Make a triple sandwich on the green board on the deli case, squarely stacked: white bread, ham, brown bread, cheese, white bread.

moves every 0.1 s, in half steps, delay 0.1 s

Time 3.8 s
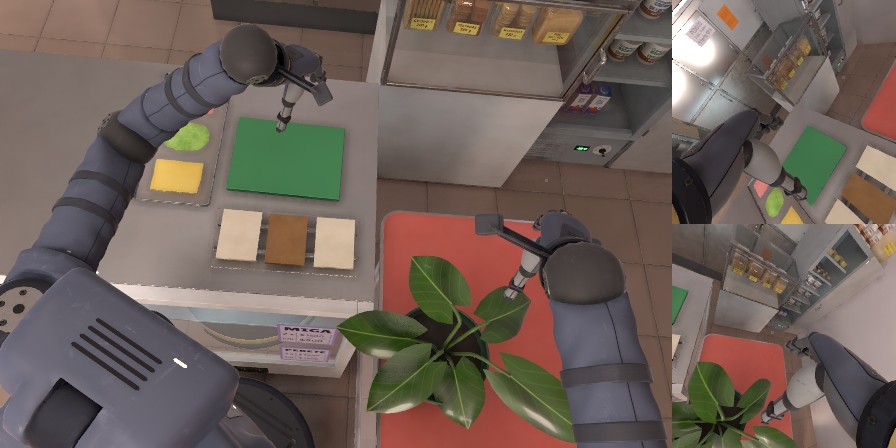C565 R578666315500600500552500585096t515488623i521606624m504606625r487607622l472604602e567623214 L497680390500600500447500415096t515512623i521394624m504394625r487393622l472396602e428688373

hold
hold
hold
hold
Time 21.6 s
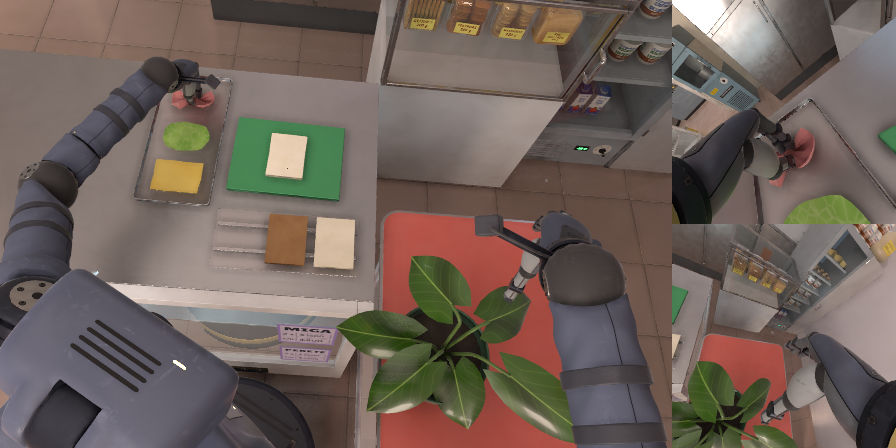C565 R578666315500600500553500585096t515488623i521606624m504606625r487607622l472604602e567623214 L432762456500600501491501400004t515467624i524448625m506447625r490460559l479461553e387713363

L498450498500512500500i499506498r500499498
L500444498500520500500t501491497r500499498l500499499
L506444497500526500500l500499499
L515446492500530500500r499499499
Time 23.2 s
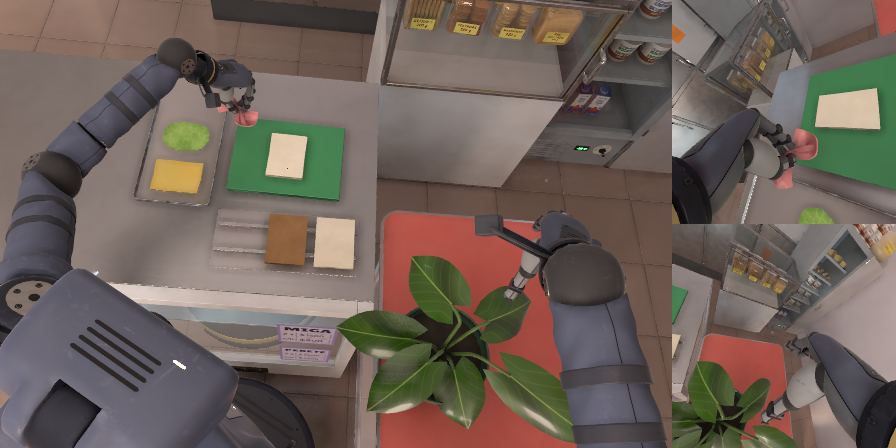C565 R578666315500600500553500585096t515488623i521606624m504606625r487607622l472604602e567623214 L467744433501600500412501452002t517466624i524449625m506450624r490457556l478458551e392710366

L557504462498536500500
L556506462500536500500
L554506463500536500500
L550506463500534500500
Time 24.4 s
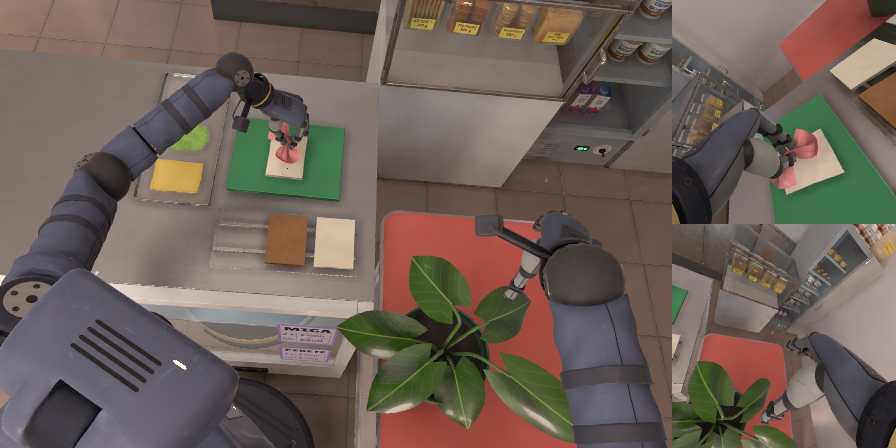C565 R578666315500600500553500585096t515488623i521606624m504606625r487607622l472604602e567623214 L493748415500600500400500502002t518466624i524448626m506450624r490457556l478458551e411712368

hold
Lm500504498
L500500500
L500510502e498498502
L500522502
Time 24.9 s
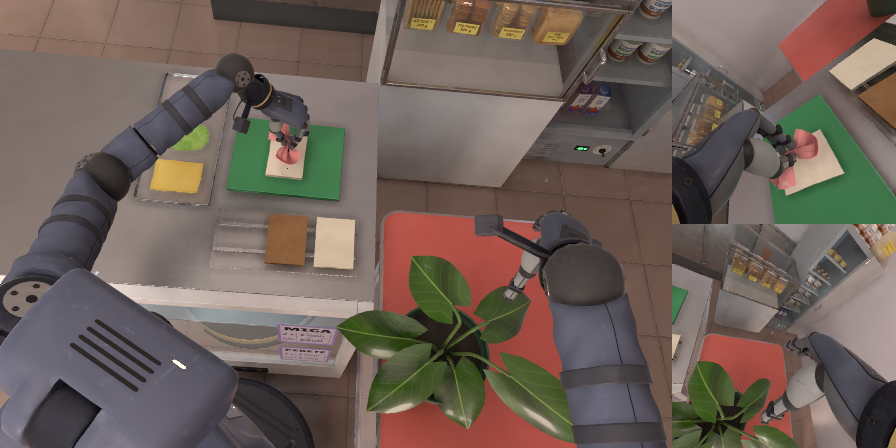C565 R578666315500600500553500585096t515488623i521606624m504606625r487607622l472604602e567623214 L493749416500600500400500502001t518466624i524449626m506450624r490457556l478458551e410712368

L500530500
L502534498
L500528498
L500516500
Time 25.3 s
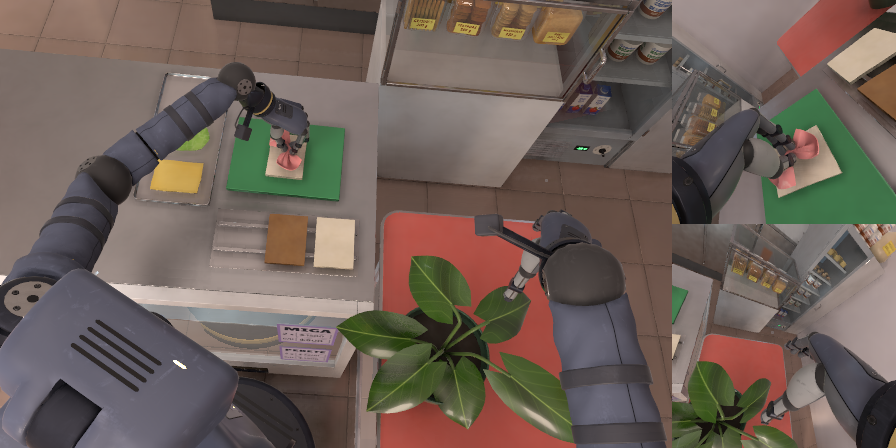C565 R578666315500600500553500585096t515488623i521606624m504606625r487607622l472604602e567623214 L493755416500600499400500502001t518466624i524449626m506450624r490457556l478458551e411714367

L500506500
L500502500
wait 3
Lt498494498i499502499m500499499r500501502l500501501
Lt498501499i500493500m500491500r500502506l501501503
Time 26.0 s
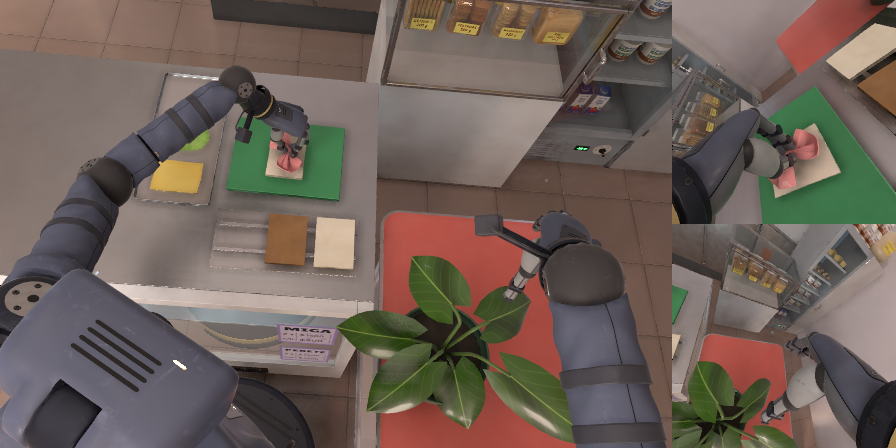C565 R578666315500600500553500585096t515488623i521606624m504606625r487607622l472604602e567623214 L493756416500600500400500502002t518466624i524449626m506450624r490457556l478458551e411715367

Lt497506500i500486500m500485501l501503506
Lt498507500i500486500m500485501r500502508l501502505
Lt499506501r500501505l500501503
Ll500500502
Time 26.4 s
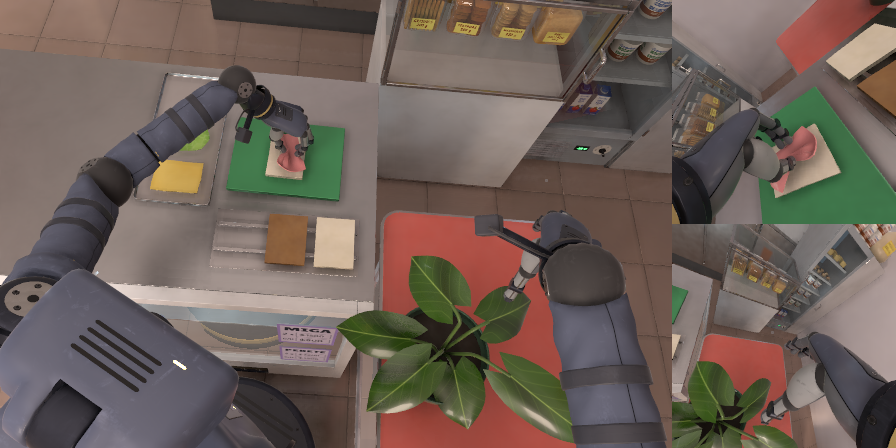C565 R578666315500600500553500585096t515488623i521606624m504606625r487607622l472604602e567623214 L493756416500600500400500502023t515472624i523435626m506434625r490460564l478461557e411715367

Lm500500501r500500502
Lm500501500l501500502
hold
Ll501500502
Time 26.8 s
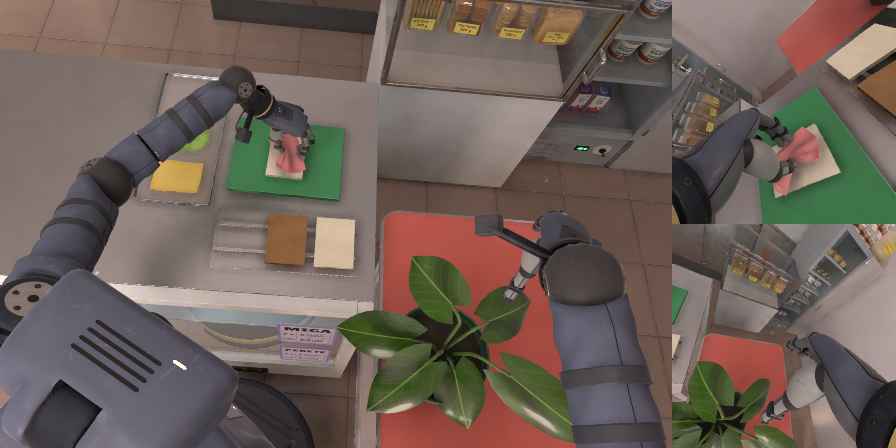C565 R578666315500600500553500585096t515488623i521606624m504606625r487607622l472604602e567623214 L493756416500600500400500502025t515473624i523433626m506434625r490460566l479461559e411715367

Ll500500501
hold
Lt500503500i500497500m500496500
Lt500511500i500489500m500488500
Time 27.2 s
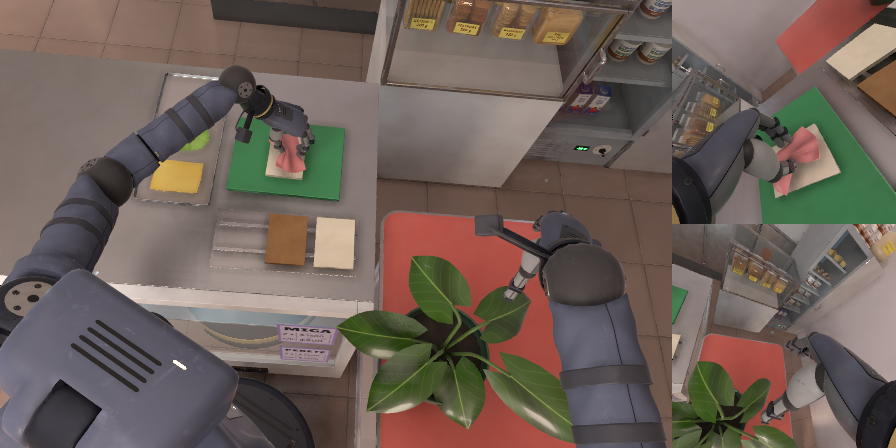C565 R578666315500600500553500585096t515488623i521606624m504606625r487607622l472604602e567623214 L493756416500600500400500502025t515474624i523433626m506434625r490460566l479461559e411715367

Lt500519500i500481500m500480500
Lt500525500i500475500m500478501
Lt500522500i500480500m500478500
Lt500515500i500486500
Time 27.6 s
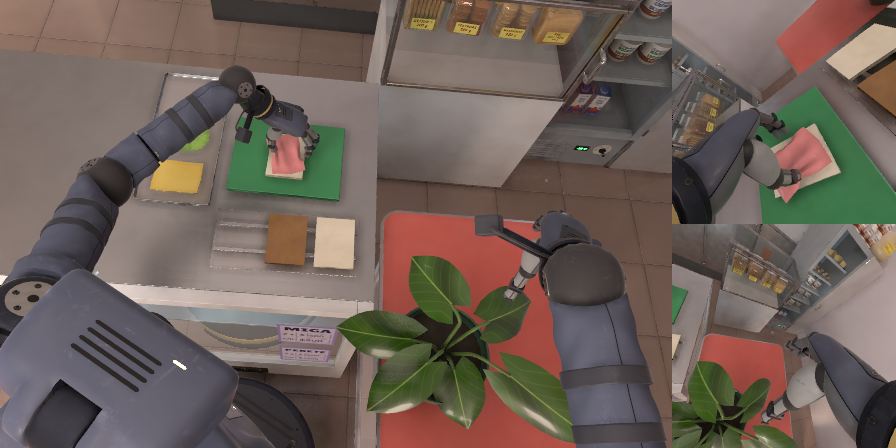C565 R578666315500600500553500585096t515488623i521606624m504606625r487607622l472604602e567623214 L493756416500600500400500502075t515498625i524407626m506409626r490460566l479461559e411715367

Li500494499
hold
hold
hold
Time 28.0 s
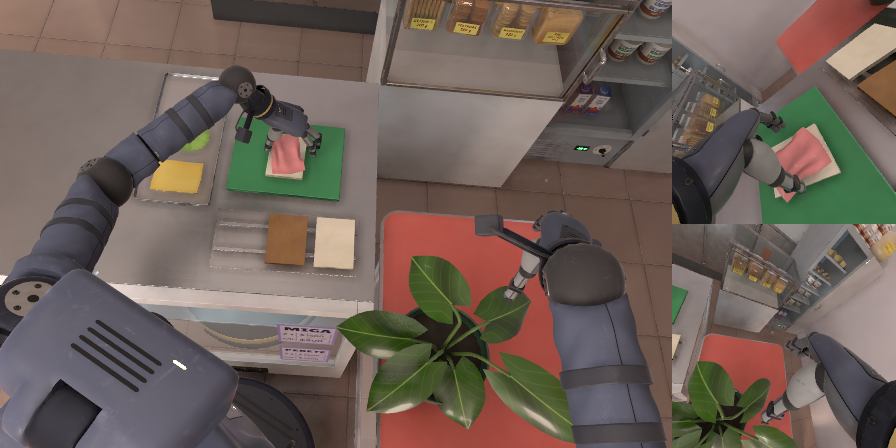C565 R578666315500600500553500585096t515488623i521606624m504606625r487607622l472604602e567623214 L493756416500600500400500502089t515505625i524402625m506401625r490460566l479461559e411715367

L496500501502494500500t500494500i500506500m500508500
L492498501502488500500t500490499m500510500
L488500502500480500500t500490499i500506500m500505500
L486502504500474498500t500498499i500506500m500504500
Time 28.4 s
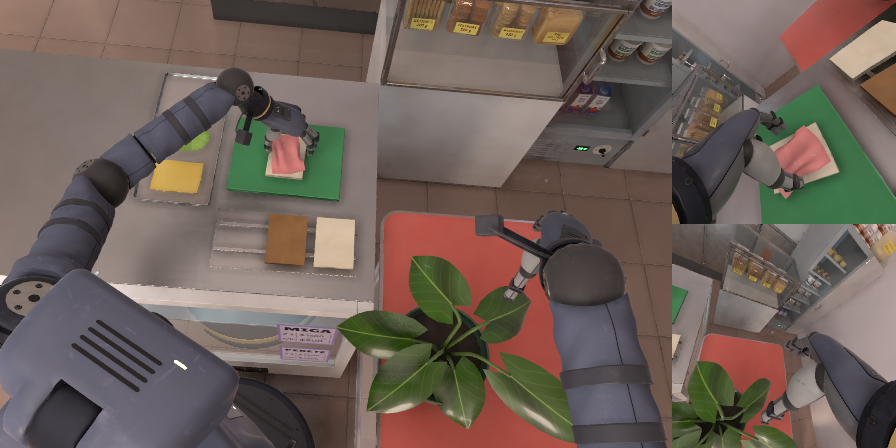C565 R578666315500600500553500585096t515488623i521606624m504606625r487607622l472604602e567623214 L491756416500600500400500493073t515496624i524407625m506410625r490460566l479461559e408715366

L488508504500478498500t500499500i500503500
L492514501500486500500t500493501i500505501m500506500r500500498l500500499
L496514501t500498500i500501500m500501500r500500499l501500500
L498512500500498500500
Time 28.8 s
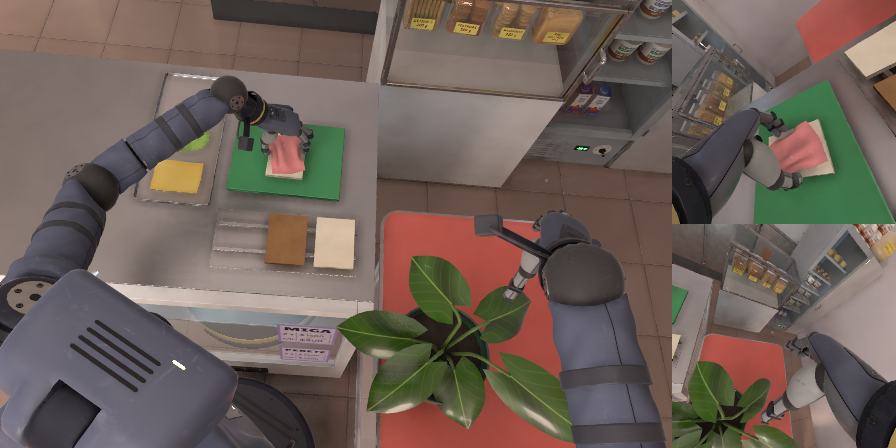C565 R578666315500600500553500585096t515488623i521606624m504606625r487607622l472604602e567623214 L489759416501600500402501482064t515492625i524412626m506413625r490460565l478461559e404717365

L500506500r500500501l500500501
L500502500
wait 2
Lt500491500i500509500m500508500
Lt500487500i500513500m500512500
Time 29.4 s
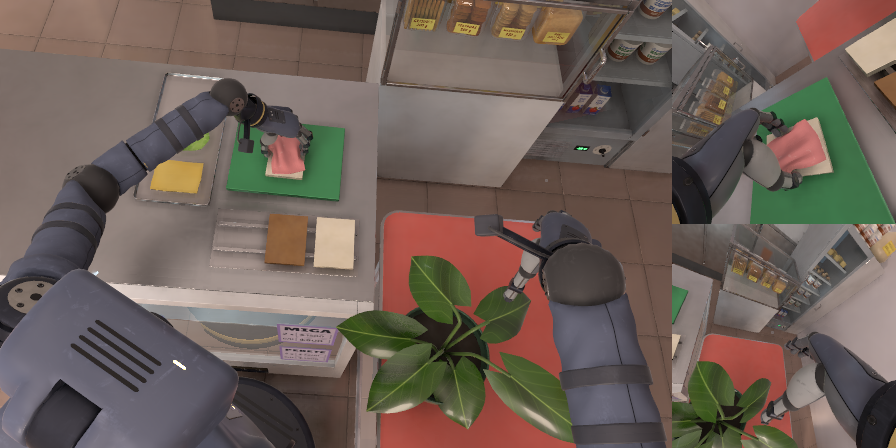C565 R578666315500600500553500585096t515488623i521606624m504606625r487607622l472604602e567623214 L489760416501600500402501481067t515494624i524412625m506412625r490460566l478461560e404718364

Lt500487500i500512500m500512500
Lt500489500i500512500m500512500
Lt500491500i500512500m500512500
Lt500491500i500512500m500512500
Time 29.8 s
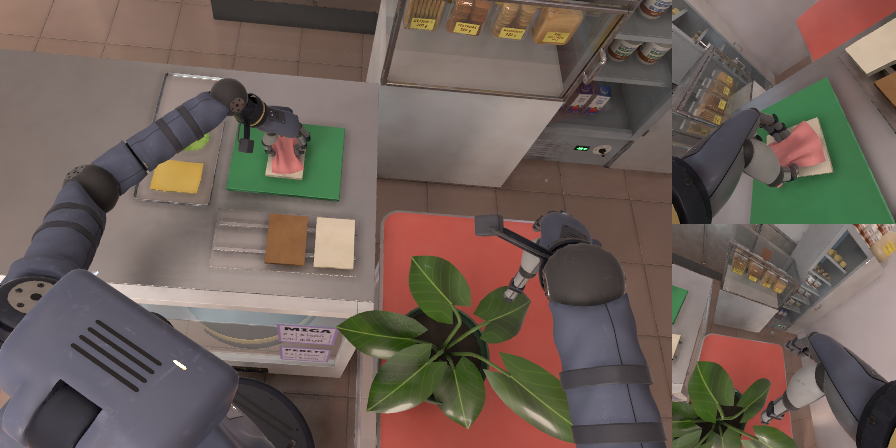C565 R578666315500600500553500585096t515488623i521606624m504606625r487607622l472604602e567623214 L489760416501600500402501481037t515480624i524428625m506427626r490460566l478461560e404718364

Lt500491500i500512500m500513500
Lt500490500i500505500m500506500
Lt500491500i500505500m500505500
Lt501494498i499505499m500504498r500500499l501500499
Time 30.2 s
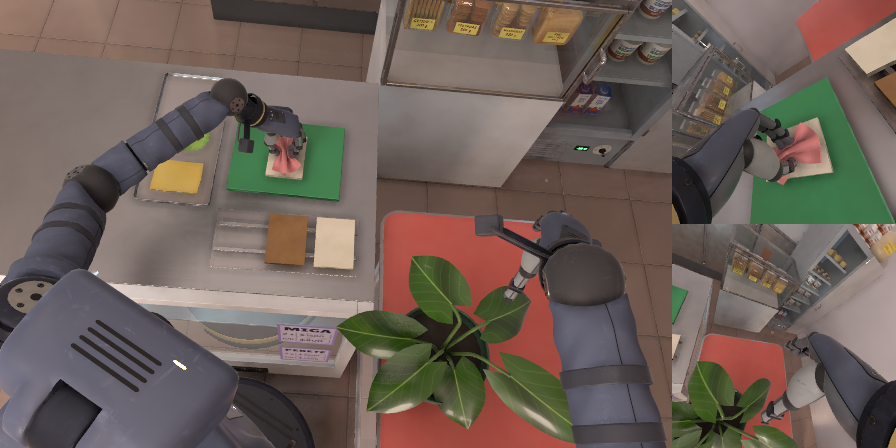C565 R578666315500600500553500585096t515488623i521606624m504606625r487607622l472604602e567623214 L489760416501600500402501481015t515469624i524439626m506439626r490460566l478461560e404718364

Lt501487495i499510497m500510496r500500497l501500497
Lt502482493i498513496m499513495
Lm499510496r500500497
Lr500500497l501499497
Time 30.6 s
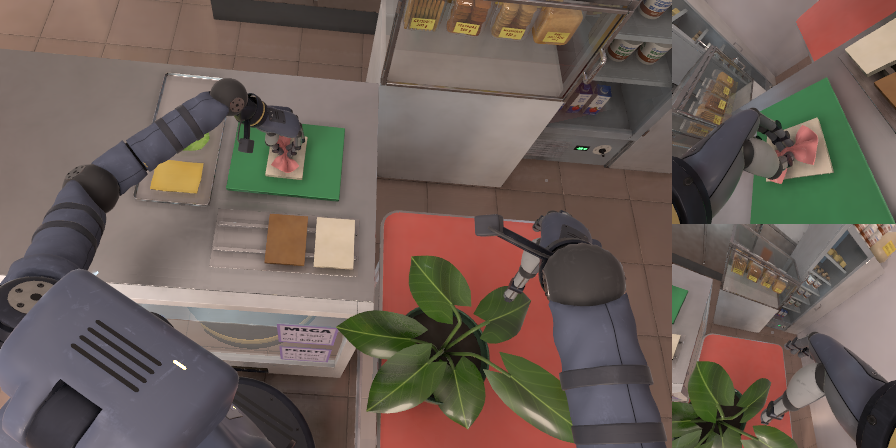C565 R578666315500600500553500585096t515488623i521606624m504606625r487607622l472604602e567623214 L489760416501600500402501481003t516463623i524444625m506445624r490460564l479461557e404718364

Lt501486495m500507497
Lt501489497i499507498m500506498r500500497
Lt501492497i499506498m500505498r500500497l500500498
Lt500494499i499505499m500504499l500500498
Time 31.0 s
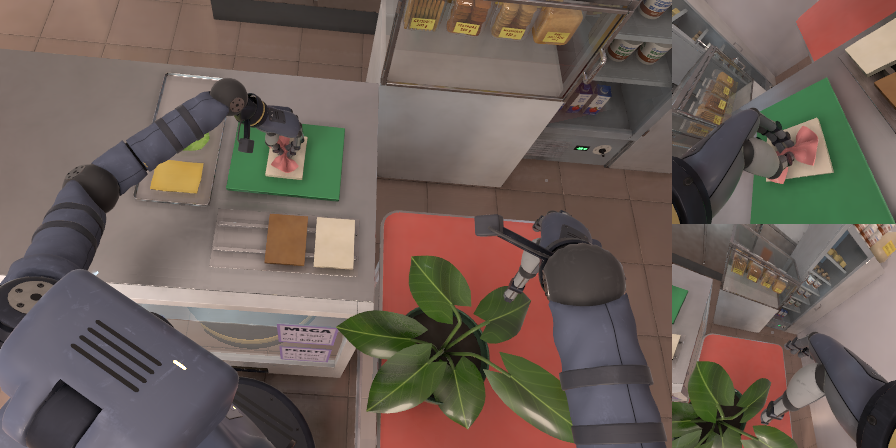C565 R578666315500600500553500585096t515488623i521606624m504606625r487607622l472604602e567623214 L489760416501600500402501481004t516463623i524445625m506445625r490460560l479460554e404718364

Lt500496499i499504499m500503499r500499497l500500498
Lt500498500i499503499m500502499r500499499l500499499
Lt500498500m500502499r500498500l500499500
L500498500t500495499i499504499m500504499l500500501
L500492500t500492497i499505498m500505498r500499500
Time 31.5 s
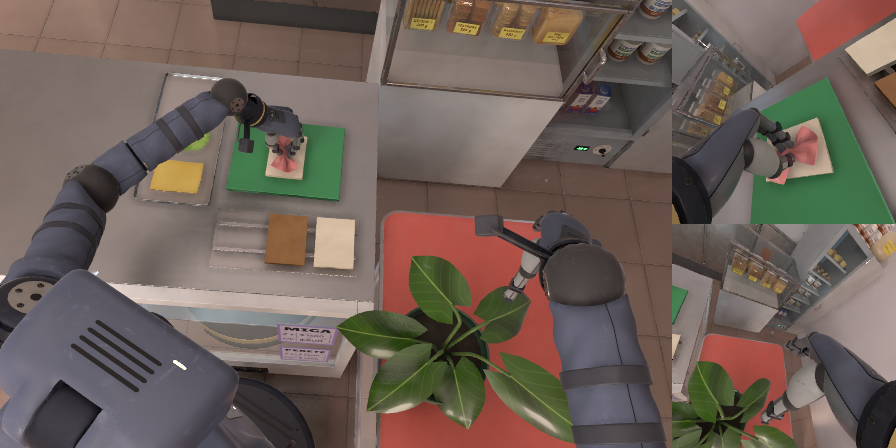C565 R578666315500600500553500585096t515488623i521606624m504606625r487607622l472604602e567623214 L489759416501600500402501481005t516465624i523445625m506445625r490459558l479459553e404718365

L502484500500506500500t500491497i499506498r500499498l500499499
L502480498500514500500m500505498
L506482497500524500500l500499498
L510484497500532502500r499499499
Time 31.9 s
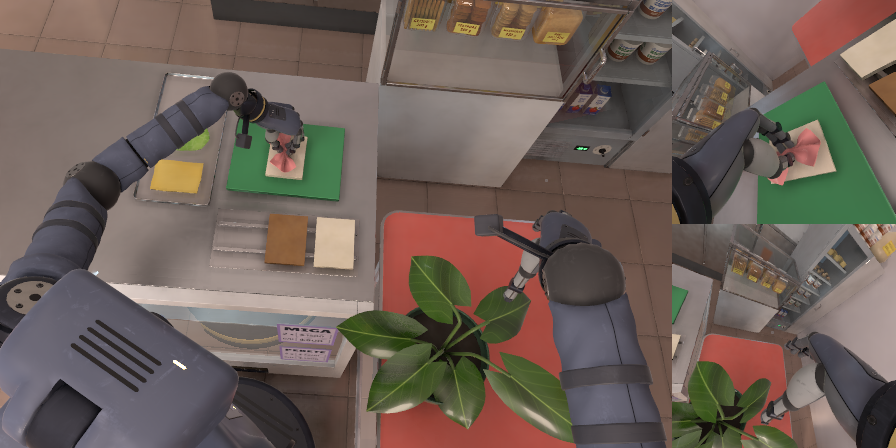C565 R578666315500600500553500585096t515488623i521606624m504606625r487607622l472604602e567623214 L490756416501600500400501492004t516465624i523446625m506446625r490458557l478458552e406716366

L514486496500536502500
L514492496500534502500
L511496494500526500500
L506496497500516500500
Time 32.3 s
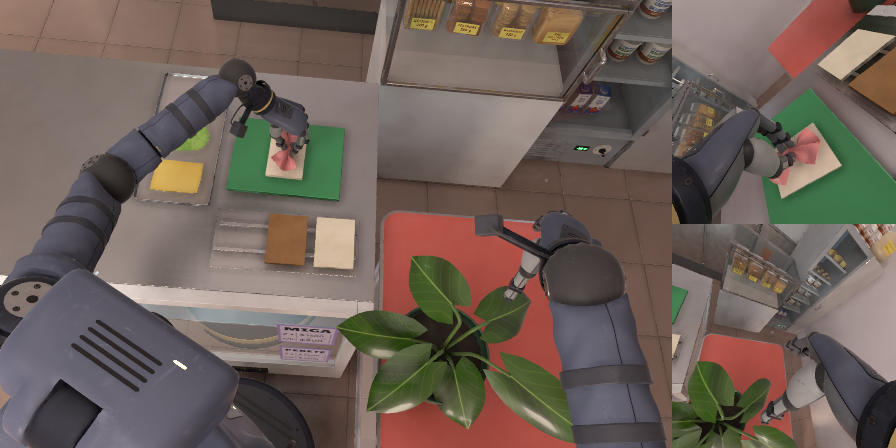C565 R579666315500600500553500585096t515488623i521606624m504606625r487607622l472604602e567623214 L493754415500600501401500516003t517465624i523446625m506447625r490457556l478458551e414713368

L502496500500510500500
hold
hold
L500508498
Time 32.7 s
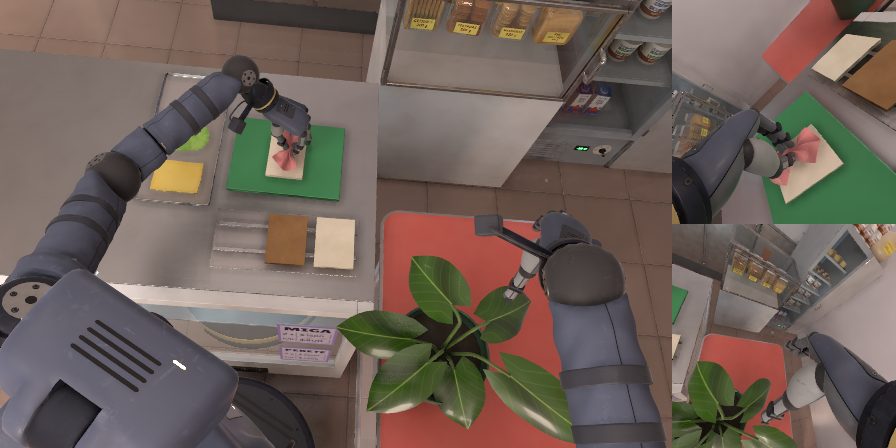C565 R578666315500600500553500585096t515488623i521606624m504606625r487607622l472604602e567623214 L493753415500600501402500521003t517465624i523446625m506447625r490457556l478458551e415712368

L500514498
L498512500
L498508500
hold
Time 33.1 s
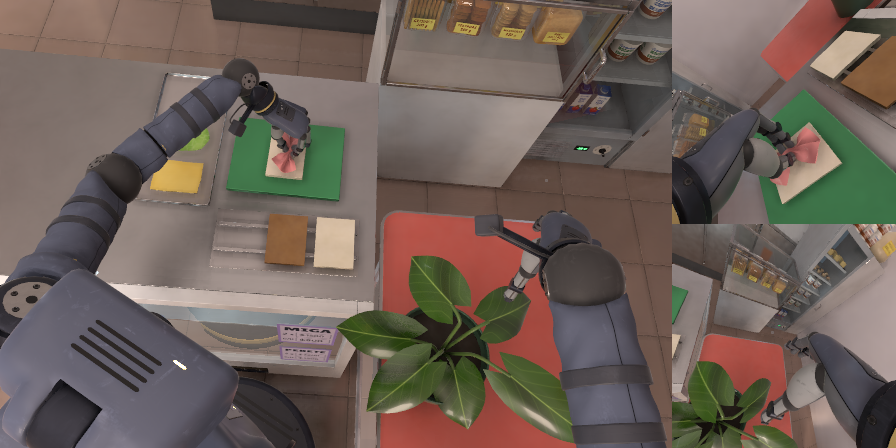C565 R578666315500600500553500585096t515488623i521606624m504606625r487607622l472604602e567623214 L493756415500600500402500520003t517465624i523446625m506447625r490457556l478458551e415713367

hold
hold
L500500500t499492498i499504498m500502498
Lt499498499i500498499m500497499r500500502l500501501
Lt498505500i500491500m500490500r500501505l501502505
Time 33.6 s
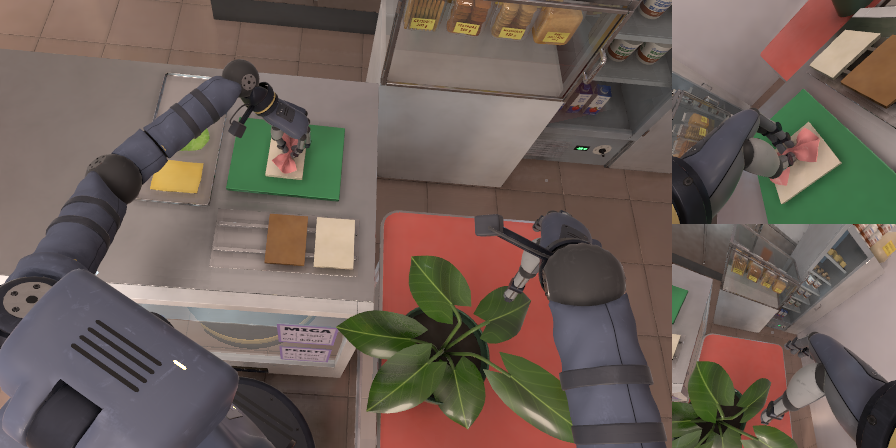C565 R578666315500600500553500585096t515488623i521606624m504606625r487607622l472604602e567623214 L493756415500600501402500520004t517464624i523445625m506446625r490457557l478459551e415713367

Lt498508500i500489500m500488500r500502505l501503506
Lt499509501i500490501m500489501r500501504l501501507
Lt500505501m500495501
Li500499500r500500502l500500502
